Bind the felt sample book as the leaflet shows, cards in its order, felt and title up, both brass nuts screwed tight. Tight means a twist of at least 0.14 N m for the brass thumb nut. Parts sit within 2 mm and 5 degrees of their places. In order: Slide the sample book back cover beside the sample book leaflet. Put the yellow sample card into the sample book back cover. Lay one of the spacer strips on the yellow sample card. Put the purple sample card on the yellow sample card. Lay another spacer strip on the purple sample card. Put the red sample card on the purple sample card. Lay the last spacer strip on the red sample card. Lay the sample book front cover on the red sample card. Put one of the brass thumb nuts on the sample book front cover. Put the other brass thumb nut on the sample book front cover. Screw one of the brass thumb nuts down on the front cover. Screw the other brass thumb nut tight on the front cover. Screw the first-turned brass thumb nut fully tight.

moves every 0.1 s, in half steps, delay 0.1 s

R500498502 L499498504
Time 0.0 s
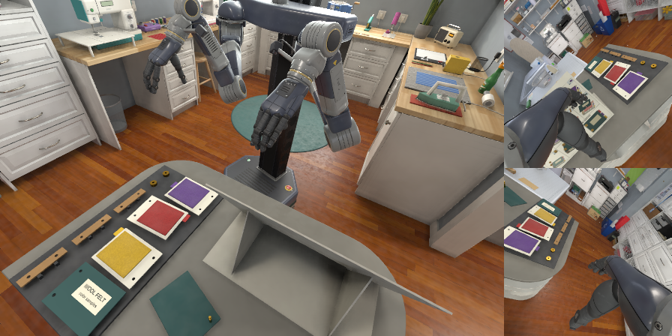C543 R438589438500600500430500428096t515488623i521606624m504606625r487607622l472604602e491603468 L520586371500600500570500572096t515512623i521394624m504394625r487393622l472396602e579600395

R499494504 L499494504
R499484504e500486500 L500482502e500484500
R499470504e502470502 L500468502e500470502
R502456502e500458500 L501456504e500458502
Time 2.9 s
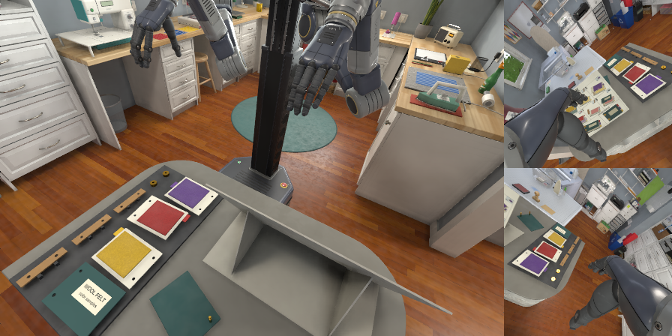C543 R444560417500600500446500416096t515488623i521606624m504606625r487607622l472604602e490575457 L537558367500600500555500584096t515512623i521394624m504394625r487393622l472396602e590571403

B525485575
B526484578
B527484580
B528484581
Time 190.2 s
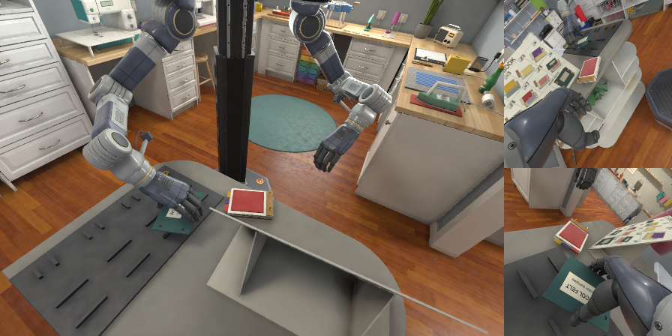C543 R461634346501600503600499491096t515491624i521603625m504604626r487603622l472597606e401588413 L572626392500600500583500555041t515481624i521425625m504426625r488425621l472424609e602596477

R533496531500464500500e509486473
R533496531500464500500
R535494531502462498500
R536494527502462500500
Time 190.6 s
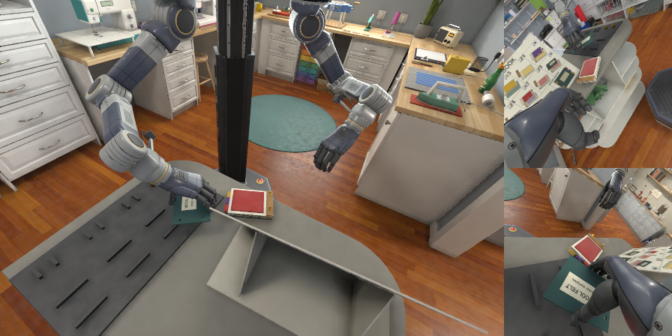C543 R469634354500600504597500523096t515491624i521604625m504604626r487603622l472597606e405586406 L572626392500600500583500555041t515481624i521425625m504426625r488425621l472424609e602596477

R536496525500464500500
R536498523500464500500
R535500521502462500500t498508502r500498501
R537500519502462500500
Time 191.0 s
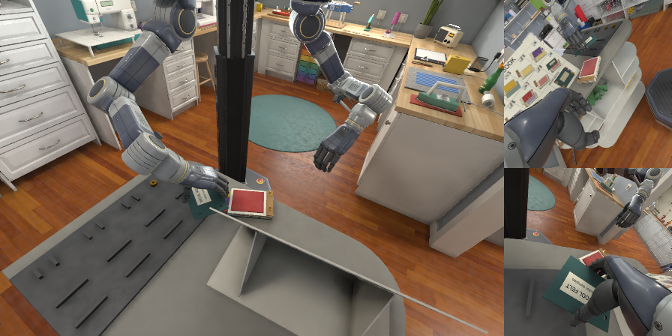C543 R477633359498600504587500550096t515491624i521604625m504604626r487603622l472597606e411584399 L572626392500600500583500555041t515481624i521425625m504426625r488425621l472424609e602596477

R539500520500464500500e536484462
R539500518500464500500e538482462
R540500516500462500500e546484464
R541500512500462500500e554484463
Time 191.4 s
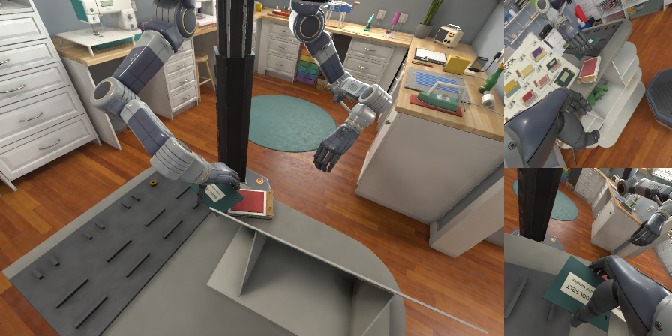C543 R485633362497600504572499569096t514491624i521603625m504604626r487603622l472597606e417581393 L572626392500600500583500555041t515481624i521425625m504426625r488425621l472424609e602596477

R543500510502464500500e557484466
R543502508502464500500e563482467
R544502504500462500500t501509502i501496501r500499500
R545502500498462500500
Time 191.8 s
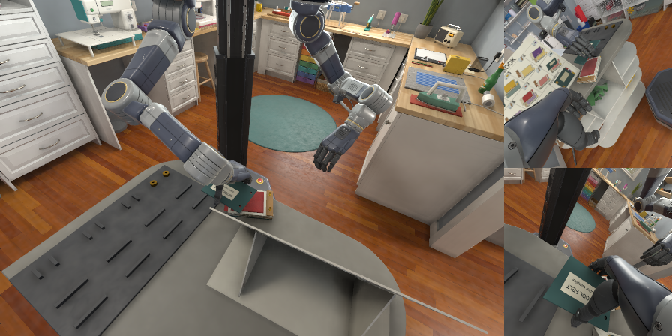C543 R495634364495600504546498589096t514491624i521603625m504604626r487603622l472597606e433577384 L572626392500600500583500555041t515481624i521425625m504426625r488425621l472424609e602596477

R545502498500464500500
R547504499500464500500
R545504496500464500500
R535514498498470500500
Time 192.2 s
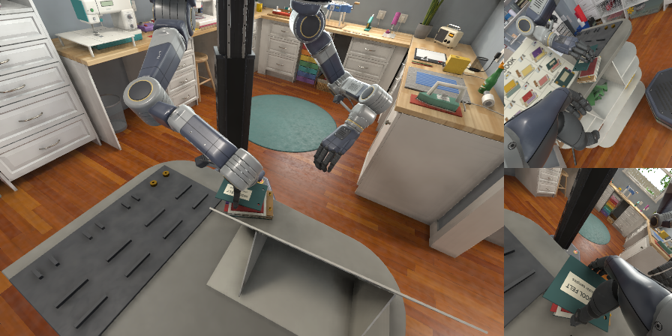C543 R506635363495600503520498598096t515492624i522604624m504604626r487604622l472597606e450573380 L572626392500600500583500555041t515481624i521425625m504426625r488425621l472424609e602596477

R524522501498480500500
R512520502500490500500
R502512502
hold
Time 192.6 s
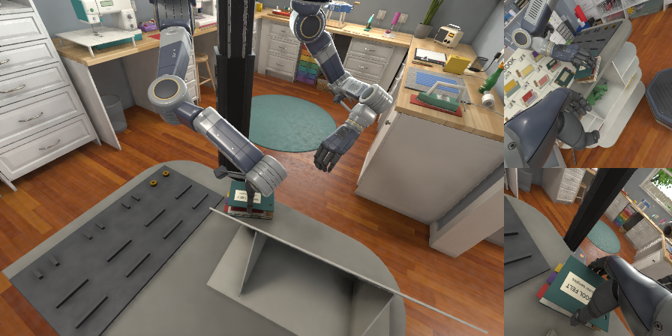C543 R511639363494600502507498600096t515492624i522604624m504604626r487604622l472597606e458572381 L573626392500600500583500555041t515481624i521425625m504426625r488425621l472424609e602596477

R498500502
hold
Rt499508502i499495502m501497500r500498501
hold
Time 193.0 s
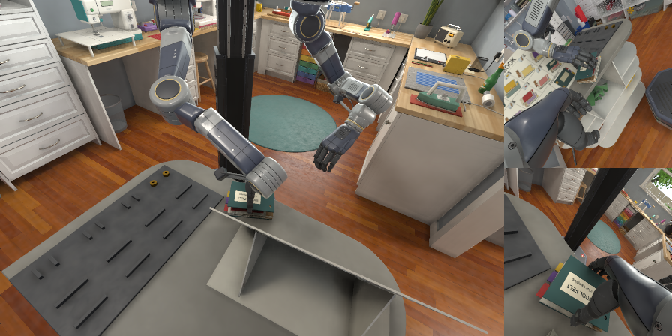C543 R511639363494600502507499600096t515492624i521604625m504604626r487604622l472597606e458572381 L572626392500600500583500555041t515481624i521425625m504426625r488425621l472424609e602596477

hold
Ri500495501m500498500r500499500
hold
R496500501
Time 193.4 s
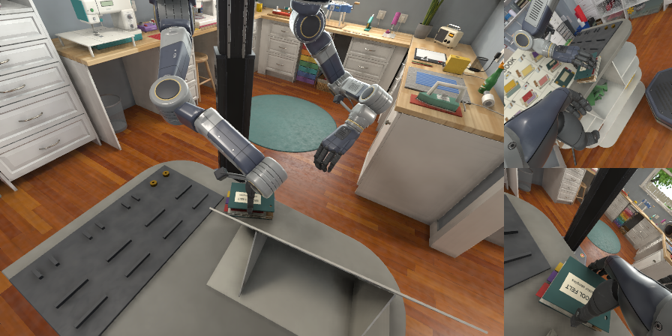C543 R511639363494600502507499600096t514491624i521603625m504603625r487603622l472597606e458572381 L572626392500600500583500555041t515481624i521425625m504426625r488425621l472424609e602596477

hold
hold
hold
R497498504498500502500
R497498504496500501500
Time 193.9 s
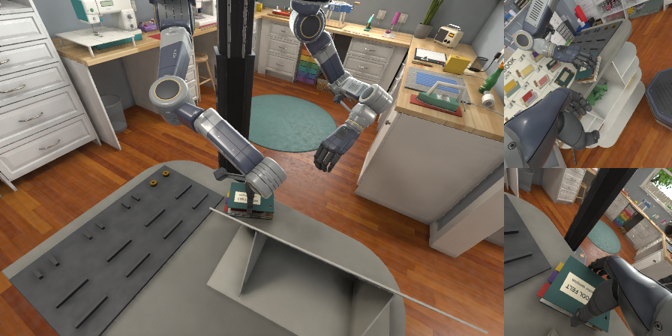C543 R510640363494600501507499600096t514491624i521603625m504603625r487604622l472597606e458572381 L572626392500600500583500555041t515481624i521425625m504426625r488425621l472424609e602596477

R498502502
R498504502
R500506502
R500506502
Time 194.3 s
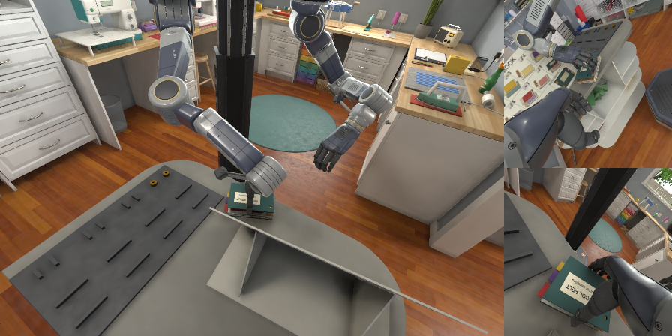C543 R510641363493600500507500600096t514491624i521603625m504604625r487604622l472597606e458573381 L572626392500600500583500555041t515481624i521425625m504426625r488425621l472424609e602596477

R499504504
hold
hold
hold
R498504500
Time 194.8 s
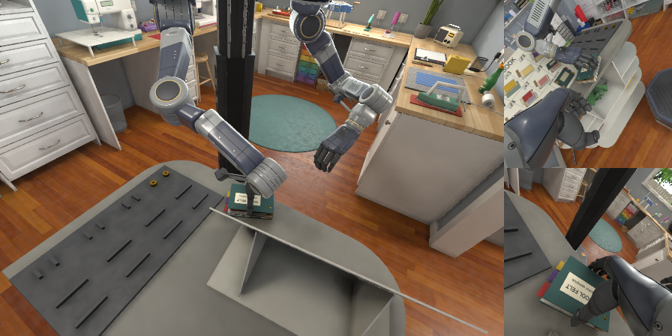C543 R511641363493600500507500600096t514491624i521603625m504603625r487604622l472597606e458573381 L572626392500600500583500555041t515481624i521425625m504426625r488425621l472424609e602596477

R500512500t501509502m499498500
R500512502
R499508504
hold
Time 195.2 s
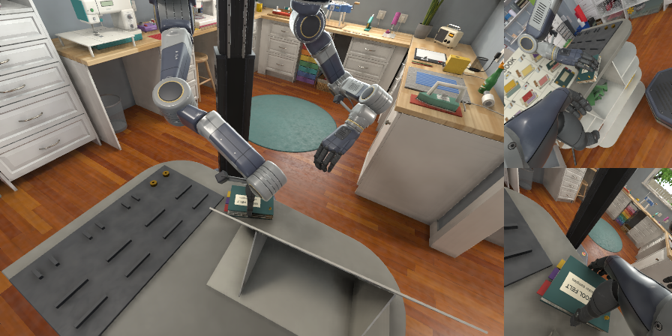C543 R511644363493600500507500600096t515492624i521604625m504604625r487604622l472597606e459574382 L572626392500600500583500555041t515481624i521425625m504426625r488425621l472424609e602596477

R498500502
hold
hold
R498498502498498500500
R496500501t499508502m501497501
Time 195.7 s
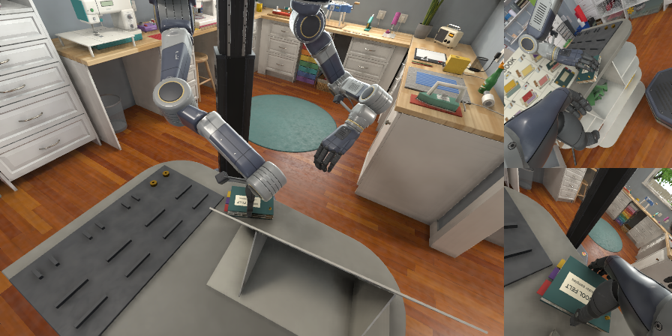C543 R511644363494600500507501600096t515492624i521604625m504604625r487604622l472597606e459574382 L572626392500600500583500555041t515481624i521425625m504426625r488425621l472424609e602596477

R496500501500498500500
hold
R498500502500498500500
hold
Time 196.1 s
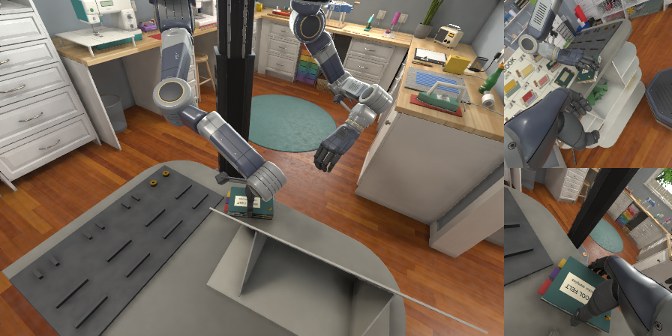C543 R511644363494600500505501600096t515491624i521603625m504603626r487604622l472597606e460574382 L572626392500600500583500555041t515481624i521425625m504426625r488425621l472424609e602596477

hold
Rt499506502i500497501m500498500l501499501
Rt500502500i500499500m500499500r500499500l500501500
Rt500499500i500501500m500501500r500501500
Rt500499500i500502500m500502500r500502500l500502499
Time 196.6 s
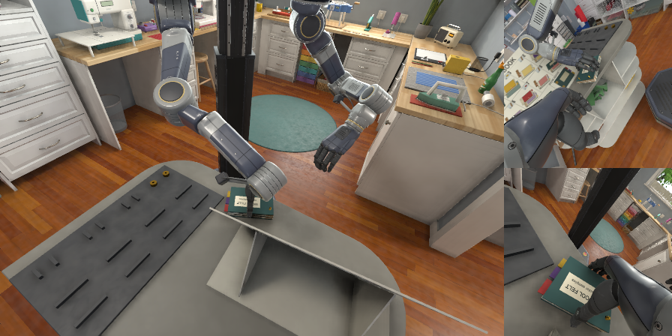C543 R511644363494600500505501600096t515490623i521604624m504604625r487603622l472597606e460574382 L572626392500600500583500555041t515481624i521425625m504426625r488425621l472424609e602596477

Rt500498499i500503499r500502500l500504498
Rt500498499
hold
Rt500499500
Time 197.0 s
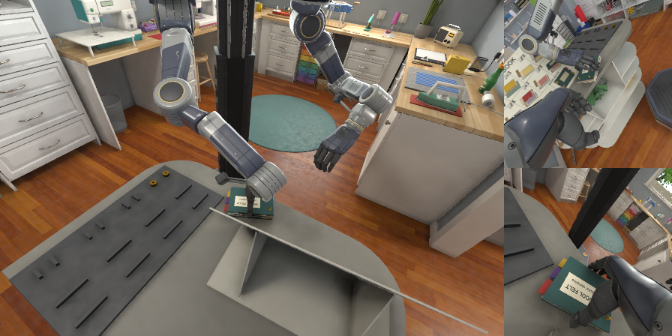C543 R510644363494600500505501600096t515488623i521604625m504605625r487606622l472599605e460574382 L572626392500600500583500555041t515481624i521425625m504426625r488425621l472424609e602596477

Ri500504499
hold
hold
Ri500501500m500501500r500501500l500504498
